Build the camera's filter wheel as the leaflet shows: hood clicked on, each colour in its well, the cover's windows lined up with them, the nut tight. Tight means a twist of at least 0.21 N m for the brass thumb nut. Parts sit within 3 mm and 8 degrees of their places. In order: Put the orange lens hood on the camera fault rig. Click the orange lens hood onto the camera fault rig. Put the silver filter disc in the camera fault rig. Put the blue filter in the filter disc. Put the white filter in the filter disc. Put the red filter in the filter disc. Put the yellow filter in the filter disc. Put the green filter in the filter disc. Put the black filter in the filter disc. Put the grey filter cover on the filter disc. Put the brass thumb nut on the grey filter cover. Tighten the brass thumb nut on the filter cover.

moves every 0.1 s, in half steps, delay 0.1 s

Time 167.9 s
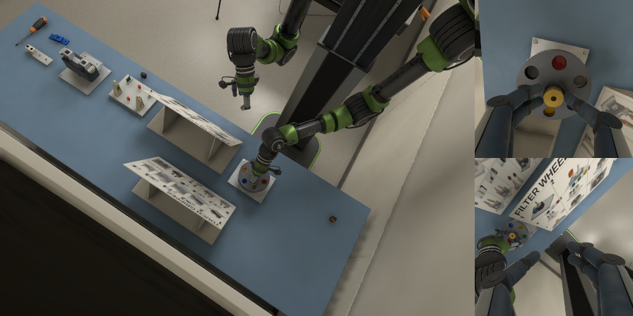C569 R530735390500600500470500595042t500470645i512529647m488529647e571737451 L555804342501600501465501406031t500524645i512477646m488477647e642733387

L501496498497346500500t500501500
L503496500498344499500t500501500
L504498501498344499500t500501500i500499500
L504496501500344497500
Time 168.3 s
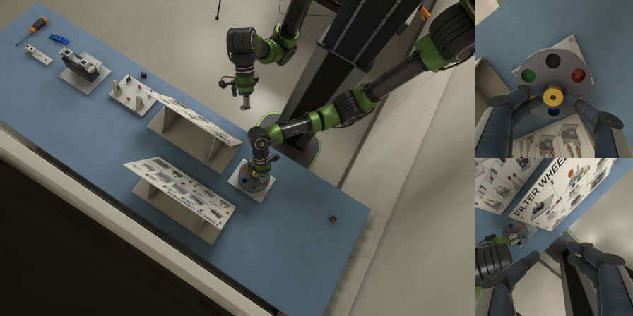C569 R530735390500600500470500595042t500470645i512529647m488529647e571737451 L554804342499600501549501413033t500525645i512476646m488475647e628728383

L506496502500344497500
L506496502503344497500
L506496502503344497500
L506496502503344497500
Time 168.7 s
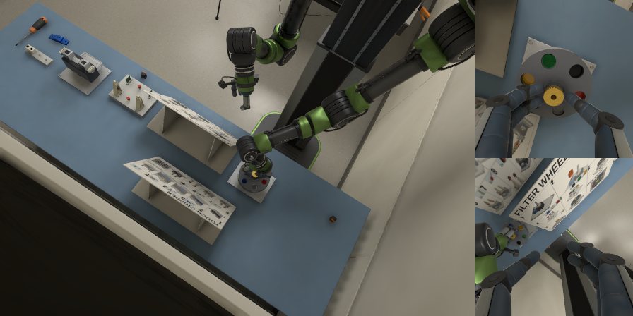C569 R530735390500600500470500595042t500470645i512529647m488529647e571737451 L555804342499600499598501482034t500526645i512475646m488475647e614718376

L505496504503342500500
L505496504503342500500
L505498504504342501500
L503498505504344501500
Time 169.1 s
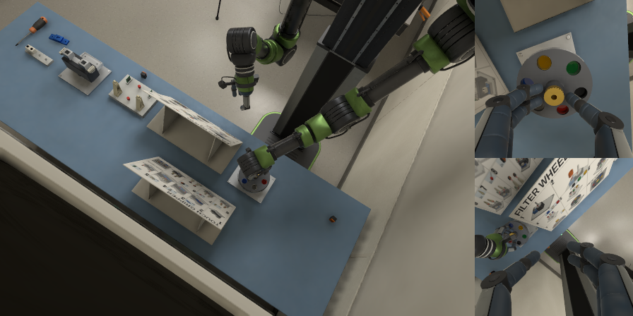C569 R530735390500600500470500595042t500470645i512529647m488529647e571737451 L555804342500600499577501564034t500526645i512475646m488475647e612713368

L502498504503344503500
L502498504503344503500
L500496503502342504500
L500496503502342504500
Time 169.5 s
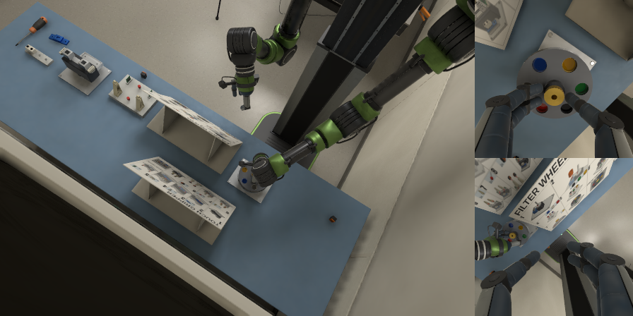C569 R530735390500600500470500595042t500470645i512529647m488529647e571737451 L555804342501600499511501599034t500526645i512475646m488475647e623721368

L500496503502342504500
L500498503502344504500
L499498502499344504500
L499496502499350504500
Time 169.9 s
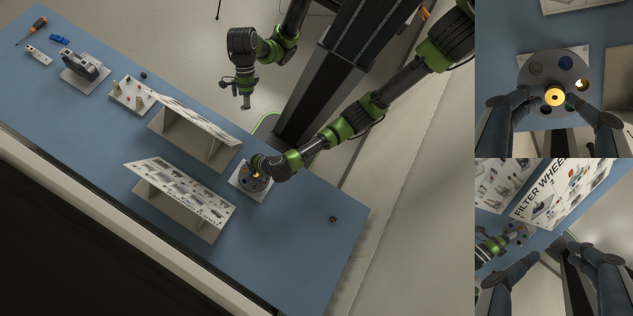C569 R530735390500600500470500595042t500470645i512529647m488529647e571737451 L555804342502600500423502564034t500526645i512475646m488475647e637730376

L499496502498356506500
L497496500498380506500
L496496502498422506500
L496496502498460506500
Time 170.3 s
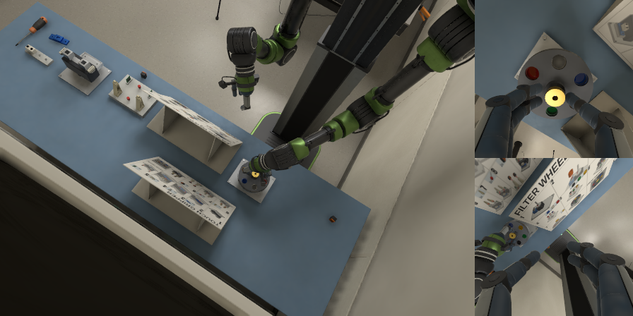C569 R530735390500600500470500595042t500470645i512529647m488529647e571737451 L555804342502600500400502492034t500526645i512475646m488475647e646734384

L499498502497486503500
hold
hold
L502498501500502500500t500498500i500502500m500503500
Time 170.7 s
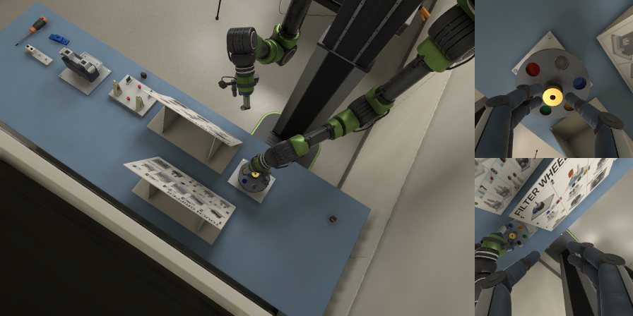C569 R530735390500600500470500595042t500470645i512529647m488529647e570737451 L554803342500600500402500481034t500526645i512475646m488475647e647734385

L504498501t500495500i500504500m500505500
L504498501500504500500i500504500m500505500
L504498501500504500500t500495500i500504500m500505500
L502498501500506500500t500498500i500504500m500505500
L502500501500512500500t500501500i500504500m500506500
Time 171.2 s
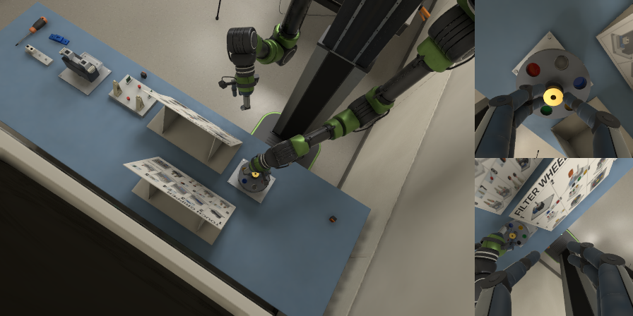C569 R530735390500600500470500595042t500470645i512529647m488529647e571737451 L554803342500600499401500483025t500522646i512479646m488480647e647734385

L502500501500546500500i500504501m500501500
L503500503500582500500t500493498i500503499m500505498
L502500501500616500500t500480492i500512495m500514494
L502500501502638501500t500469485i500521491m500522491
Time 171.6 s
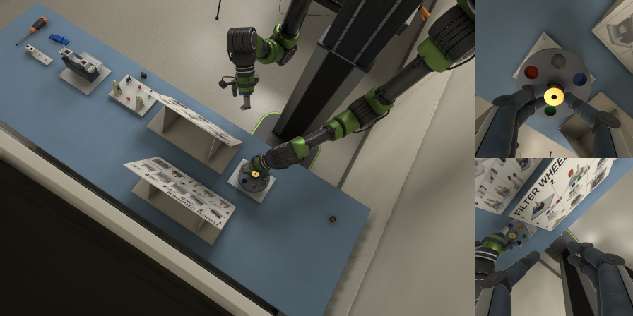C569 R530735390500600500470500595042t500470645i512529647m488529647e571737451 L554803342501600499400501497024t500523646i512481647m488482647e646734384

L502498501502650501500t500467483i500523490m500523490
L503496503504656501500t500469484
L503496503503656500500
L504496501503656500500
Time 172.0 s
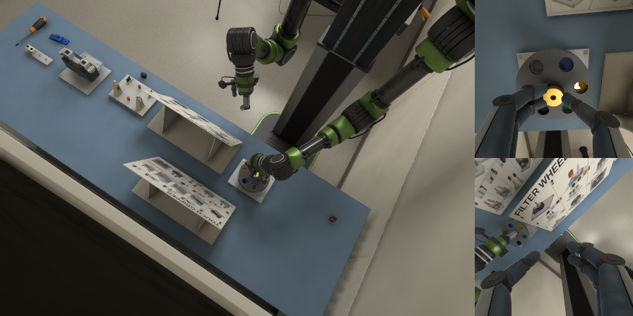C569 R530735390500600500470500595042t500470645i512529647m488529647e571737451 L554804342501600498433502574019t500519644i512483646m488484646e637730376

L504496501503656500500i500523490
L504496501504658498500
L504496501503658497500
L504496501503656497500
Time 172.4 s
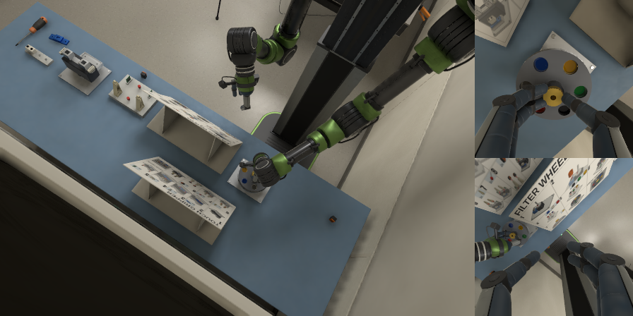C569 R530735390500600500470500595042t500470645i512529647m488529647e571737451 L555804342499600499514501599019t500519644i512483646m488484646e623721369

L504496501501656496500
L506496500500656497500
L506496500500658497500
L506496500500658497500
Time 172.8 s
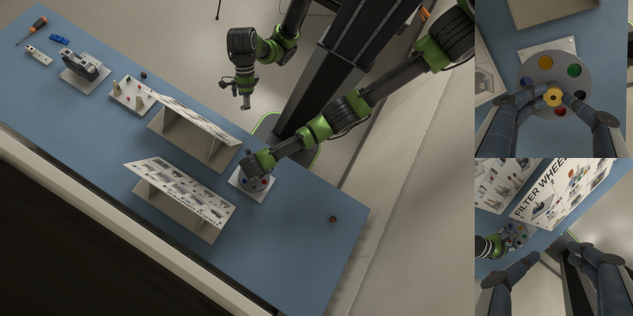C569 R530735390500600500470500595042t500470645i512529647m488529647e571737451 L555804342499600500579501562019t500519644i512483646m488484646e612713368

L503496500497658497500
L503496500497658497500
L503496500496658499500
L503496500496658499500
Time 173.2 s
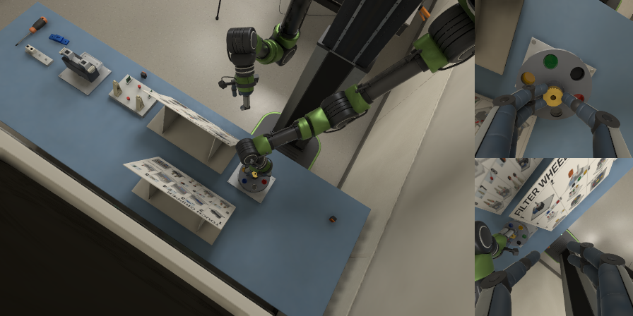C569 R530735390500600500470500595042t500470645i512529647m488529647e571737451 L555804342499600502598501479019t500519644i512483646m488484646e615718376

L503496500496658499500
L503496500497656500500
L503496500497656500500
L503496500496658502500
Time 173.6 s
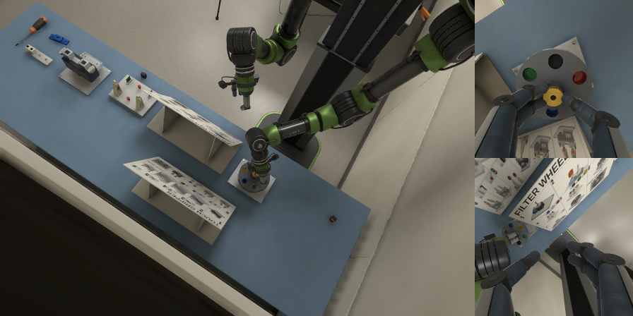C569 R530735390500600500470500595042t500470645i512529647m488529647e571737451 L555804342501600502546501411019t500519644i512483646m488484646e628727383

L502496501497652503500
L502496501497644503500
L502496501496624505500
L503496500496584505500
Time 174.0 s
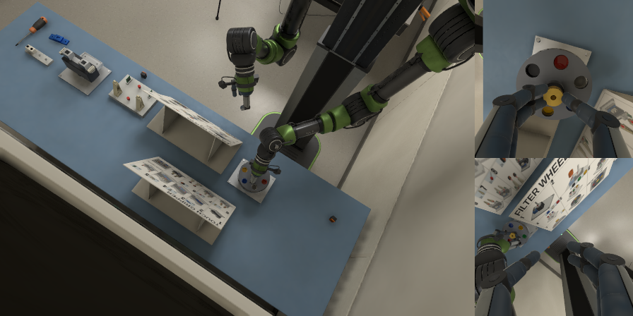C569 R530735390500600500470500595042t500470645i512529647m488529647e571737451 L554804342502600502453503412019t500520644i512483646m488484646e642733386

hold
hold
L501496498
hold
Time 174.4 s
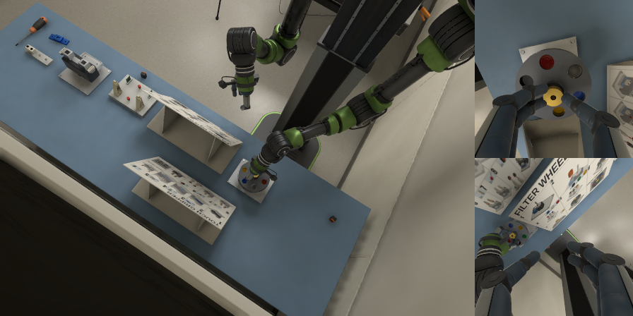C569 R530735390500600500470500595042t500470645i512529647m488529647e571737451 L554804342501600500424501435019t500519644i512483646m488484646e646734387

Lt500473487i500521490m500522490
Lt500487495i500510496m500510496
L503496500499498502500t500501500i500499500m500500501
L503496500499494502500t500502500i500499500m500499500
L503496500499490502500t500503500i500498500m500498500
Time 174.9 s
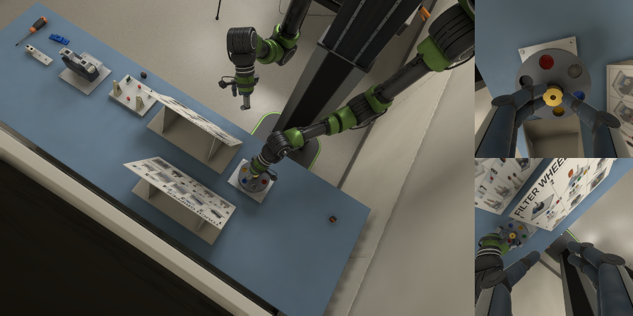C569 R530735390500600500470500595042t500470645i512529647m488529647e571737451 L554804342501600500425500434023t500521645i512481646m488482647e646734387

L503498500500462500500t500503500i500497500m500497499
L503500500500424500500t500503500i500497500m500497499
L503500500500386500500t500501500
L502498501499362502500i500497500m500496500
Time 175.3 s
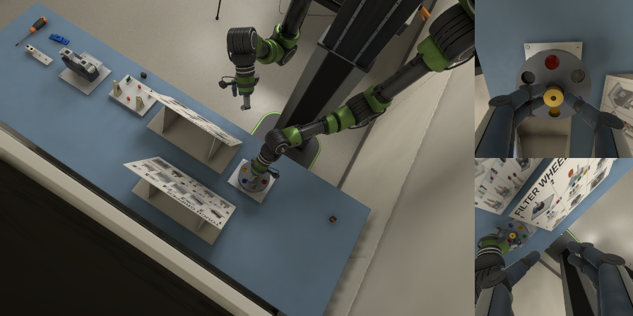C569 R530735390500600500470500595042t500470645i512529647m488529647e571737451 L555804342501600500444501417029t500525645i512478646m488479646e645734387

L500496500497350500500t500501500
L501496498497346500500i500498500
L503496500497344497500t500501501
L504498501498344499500t500501501i500499500
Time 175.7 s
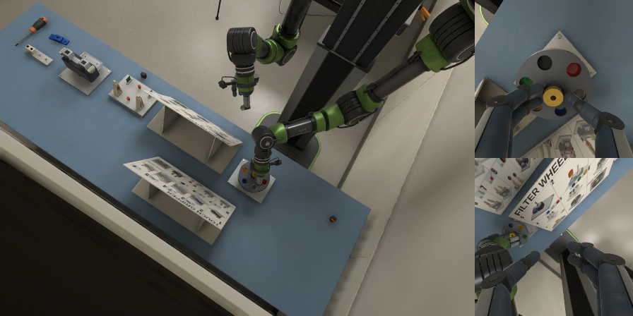C569 R530735390500600500470500595042t500470645i512529647m488529647e571737451 L555804342500600501523501403033t500525645i512476646m488475646e633730385

L504496501500344497500
L504496501500344497500
L506496502500344497500
L506496502503344497500
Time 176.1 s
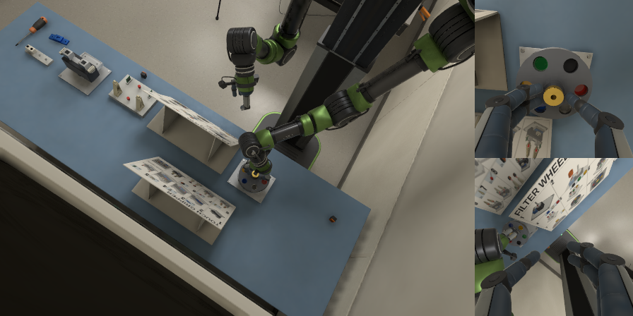C569 R530735390500600500470500595042t500470645i512529647m488529647e571737451 L554804342499600500589501455034t500526646i512475646m488475646e618721379

L507496504503344497500
L506496502503344500500
L505496504503344500500
L505498504503344500500
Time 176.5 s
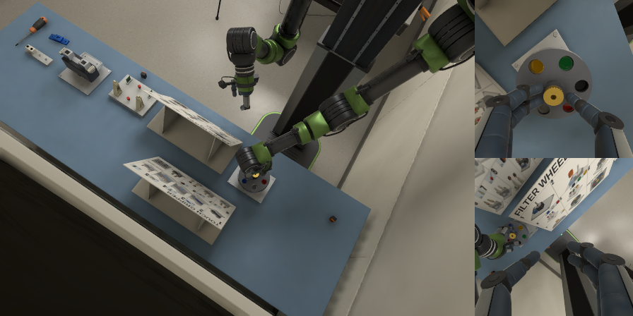C569 R530735390500600500470500595042t500470645i512529647m488529647e571737451 L555804342500600499595500530034t500526646i512475646m488475646e610713370

L503498505504344501500
L502498504503342503500
L502496504502342504500
L502496504502342504500
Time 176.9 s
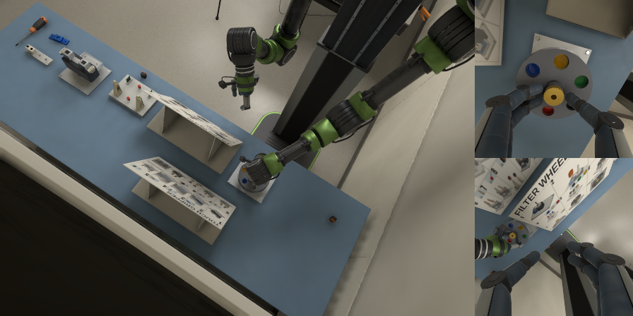C569 R530735390500600500470500595042t500470645i512529647m488529647e571737451 L555804342501600499539501592034t500526646i512475646m488475646e618718367

L502496504502344504500
L500498503502344504500
L497498503502344504500
L499498502500342506500
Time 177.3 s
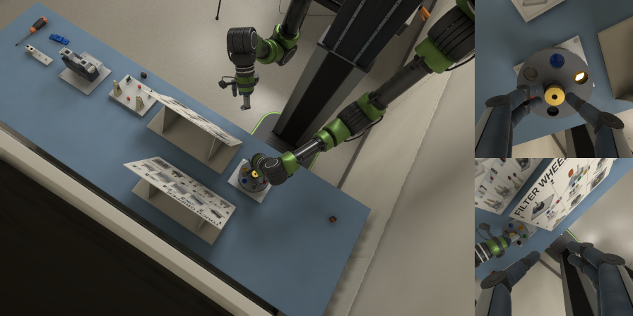C569 R530735390500600500470500595042t500470645i512529647m488529647e571737451 L555804342502600499444502583034t500526646i512475646m488475646e633727373

L499496502499346504500
L499496502498354506500
L497496500498370506500
L496496502498408506500
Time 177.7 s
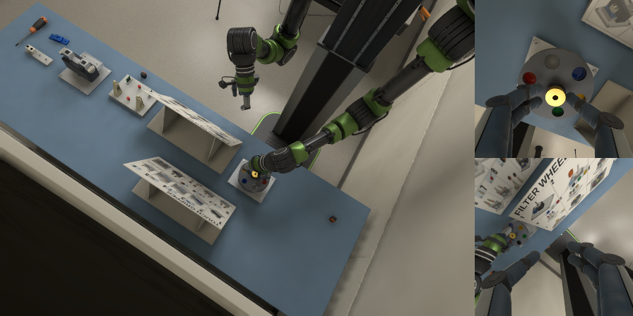C569 R530735390500600500470500595042t500470645i512529647m488529647e571737451 L555804342503600500401503512034t500526646i512475646m488475646e644733382

L497496500498450506500
hold
hold
hold
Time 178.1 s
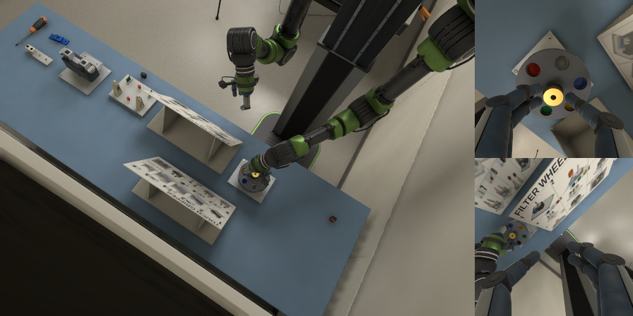C569 R530735390500600500470500595042t500470645i512529647m488529647e570737451 L554804342500600500402500482034t500526646i512475646m488475646e647734385

L502498501
Lt500495500i500505500m500504500
L502498501500502500500
Lt500495500m500504500
L502500501500504500500t500495500i500505500m500504500
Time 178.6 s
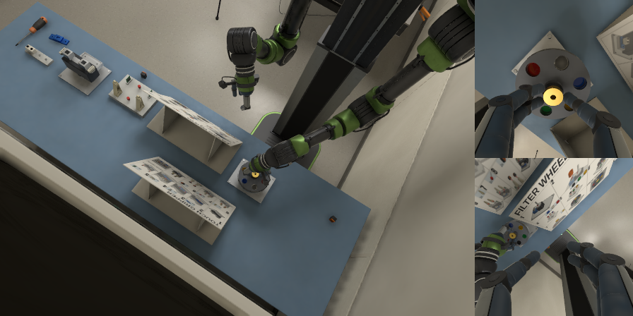C569 R530735390500600500470500595042t500470645i512529647m488529647e571737451 L554804342500600499402500482028t500523646i512478646m488478646e647734385

L502500501500504500500t500499500i500505500m500504500
L503500503500506500500i500500501m500501500
L503500503500528500500t500487495i500508497m500508497
L503500503500564500500t500475489i500517493m500517494
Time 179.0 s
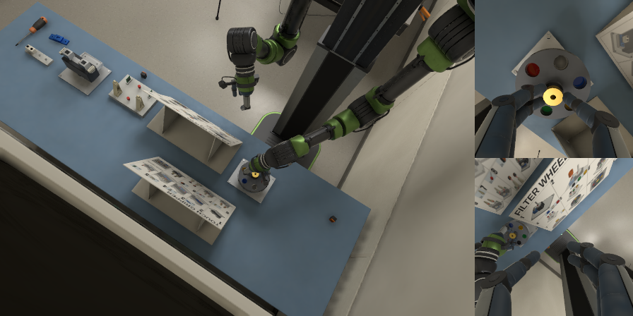C569 R530735390500600500470500595042t500470645i512529647m488529647e571737451 L554804342500600500401500484024t500522646i512480647m488480647e647734385

L503500503500602500500t500467482i500525489m500523490
L503498503500630500500t500469483
L505498504502646501500
L505498504503654500500
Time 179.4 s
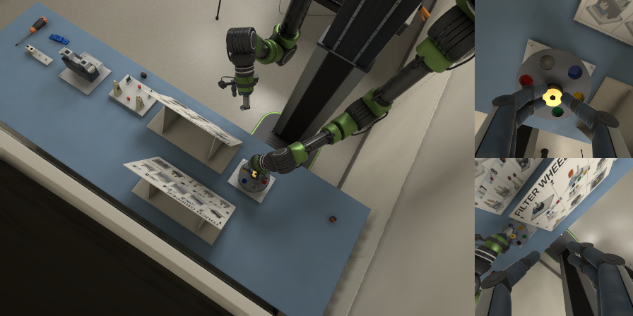C569 R530735390500600500470500595042t500470645i512529647m488529647e571737451 L554804342501600499408502539019t500518644i512482646m488482646e644733382

L506498502504656501500
L506498502503656500500
L507498501503658500500
L506498500503658500500
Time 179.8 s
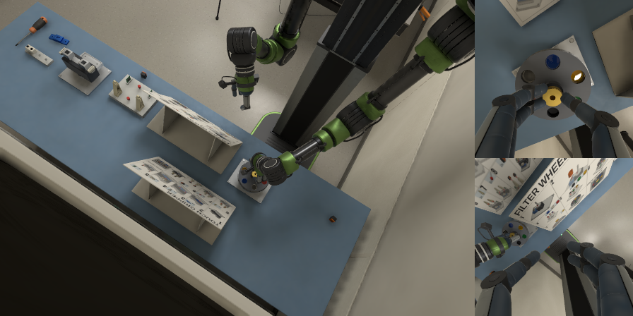C569 R530735390500600500470500595042t500470645i512529647m488529647e571737451 L554804342500600498470502595019t500518644i512482646m488482646e632727373

L506498500504658498500
L506498500503656497500
L506498500503656497500
L504498498501656496500
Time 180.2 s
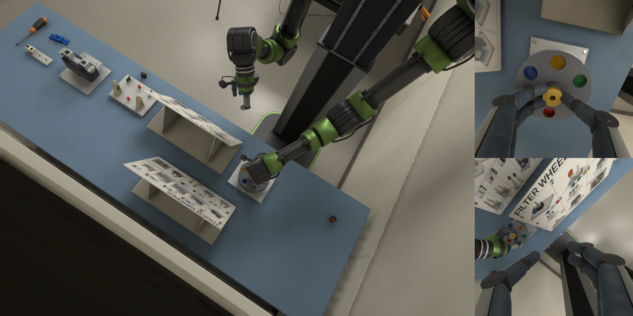C569 R530735390500600500470500595042t500470645i512529647m488529647e571737451 L555804342499600499555501584019t500518644i512482646m488482646e618717367

L504498498500658497500
L504498498500658497500
L504498498500658497500
L503498497498658499500
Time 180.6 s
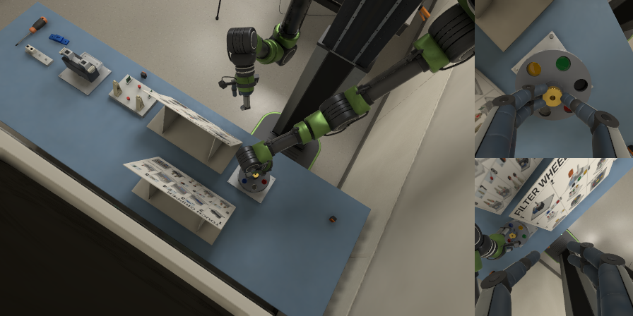C569 R530735390500600500470500595042t500470645i512529647m488529647e571737451 L555804342499600501597501522019t500518644i512482646m488482646e611713370

L501498498498658499500
L501498498498658499500
L500498500496658499500
L500498500496658499500
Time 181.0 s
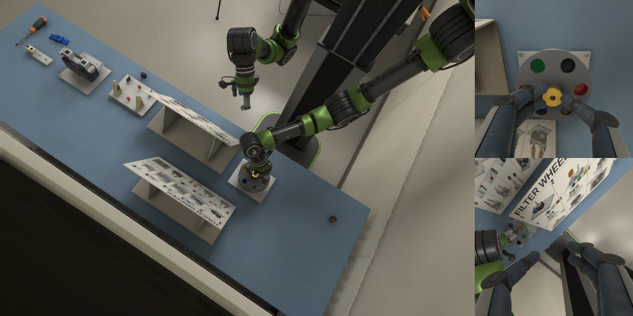C569 R530735390500600500470500595042t500470645i512529647m488529647e571737451 L555804342500600502579501439019t500518644i512482646m488482646e619722379

L500498500497658500500t500471485i500524489m500522490
L502498501497658500500
L500498503497656503500
L500498503497650503500
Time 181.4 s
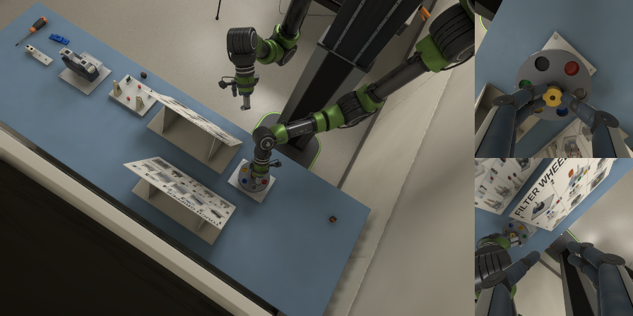C569 R530735390500600500470500595042t500470645i512529647m488529647e571737451 L555804342502600502493502400019t500518644i512482646m488482646e633730385

L500496503497640503500
L502496501496606505500
hold
L502496501499526504500
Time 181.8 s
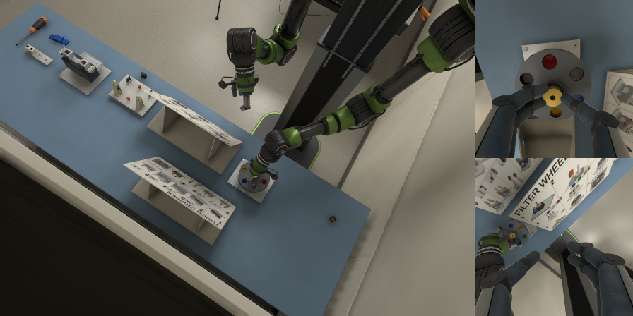C569 R530735389500600500470500595042t500470645i512529647m488529647e571737451 L554804342502600500432502427019t500518644i512483646m488482645e644734387

hold
hold
hold
Lt500480492i500516494m500515495
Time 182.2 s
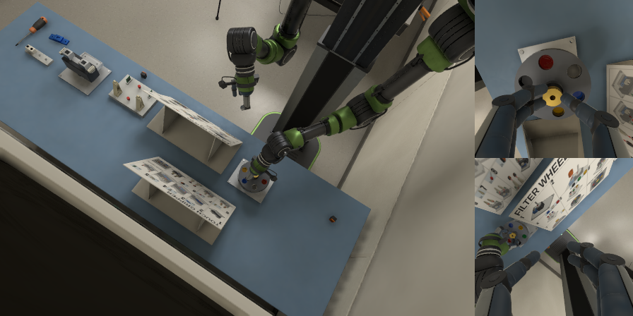C569 R530735390500600500470500595042t500470645i512529647m488529647e571737451 L554804342501600500424500435019t500518644i512482646m488482645e646734387

L503496503500498500500t500495499i500504499m500504499
L503496503500494500500t500501500i500499500m500499500
L502498501500484500500t500502500i500498500m500498500
L503500500500452500500t500502500i500497500m500497500
L504500501498416499500t500502500i500497500m500497500
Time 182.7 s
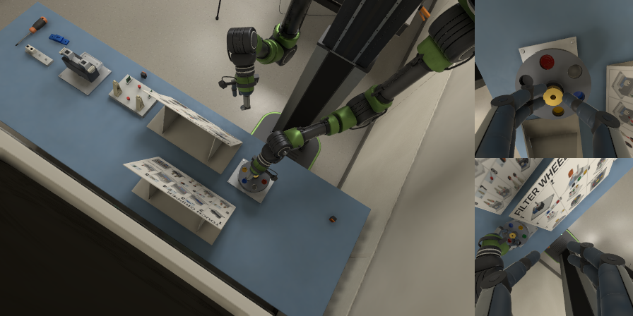C569 R530735390500600500470500595042t500470645i512529647m488529647e571737451 L554804342501600500425501433023t500521645i512481646m488481646e646734387

L504500501498382499500t500502500
L503498500497362500500t500502499
L501496498497350500500
L501496498497346500500
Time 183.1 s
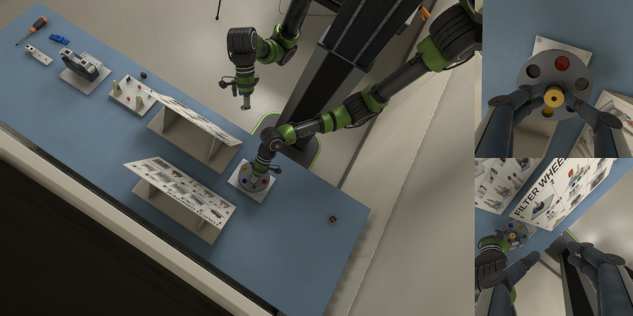C569 R530735390500600500470500595042t500470645i512529647m488529647e571737451 L555804342501600501473501404029t500524645i512478646m488478646e639732386

L501496498498344499500i500498500m500499500
L503498500498344499500t500501501m500498500
L504496501500344497500i500498500
L506496502500344497500t500501501
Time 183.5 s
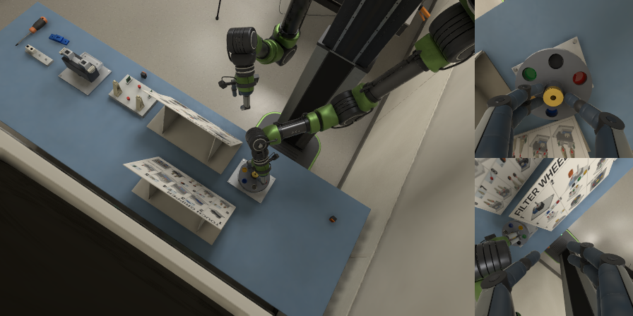C569 R530735390500600500470500595042t500470645i512529647m488529647e571737451 L554804342499600501556501417031t500525644i512476646m488477646e624725382

L506496502500344497500
L506496502501344498500m500499500
L505496504503344497500
L505496504504342498500
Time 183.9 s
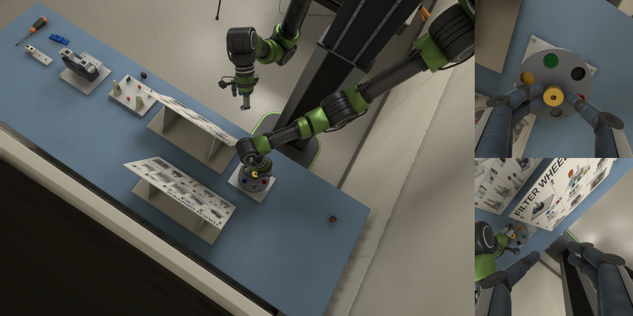C569 R530735390500600500470500595042t500470645i512529647m488529647e571737451 L555804342499600499598501480033t500526645i512475646m488476646e612716374

L505496504503342500500
L505498504503342500500
L503498503503344503500
L502498504503344503500
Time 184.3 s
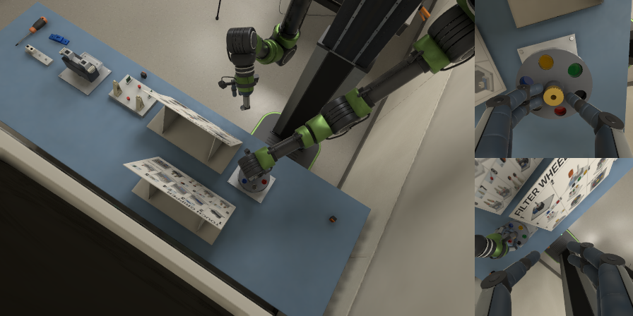C569 R530735390500600500470500595042t500470645i512529647m488529647e571737451 L555804342501600498571501571034t500526645i512475646m488475646e613714367

L502498504502344504500
L500496503502342504500
L500496503502342504500
L500496503502342504500
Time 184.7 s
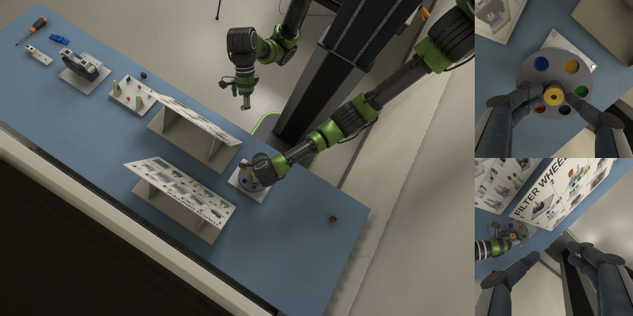C569 R530735390500600500470500595042t500470645i512529647m488529647e571737451 L555804342501600498502502600034t500526645i512475646m488475646e626723370

L500498503500342506500
L499498502500344506500
L499496502498348506500
L497496500498356506500
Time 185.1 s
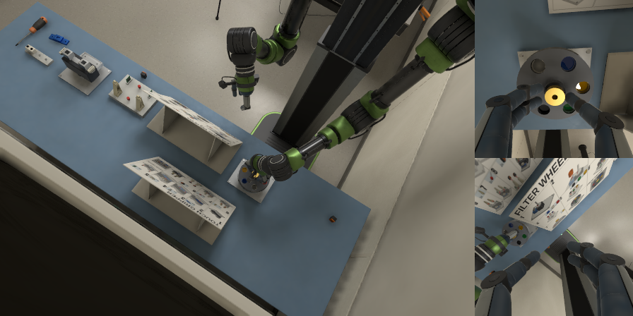C569 R530735390500600500470500595042t500470645i512529647m488529647e571737451 L555804342503600499417503556034t500526645i512475646m488475646e640731378

L497496500498376506500
L494496500498418506500
L496496502498458506500
hold
